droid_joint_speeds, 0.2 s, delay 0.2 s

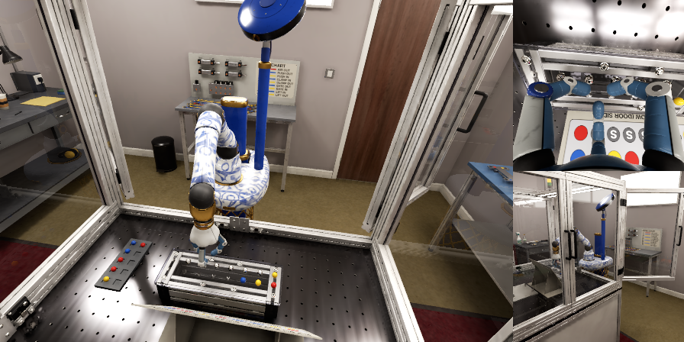R joints 4 39 11 81 -8 61 -53, 600 29 979, 1 0 -100, 48 88 1, 27, tips 0 -21 132, 19 11 132, -19 11 132. Torso joints 554. Base. Camera 1169 209 1682, -85 -5 -52, -9 100 5

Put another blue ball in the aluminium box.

[0.61, -0.17, 0.02, 0.31, 0.00, -0.14, -0.85, 0.81, 0.000, 0.000, 0.000, 0.000, 0.000, 0.000, 0.000, 0.000, 0.000, 0.000, 0.000, 0.000, 0.00]
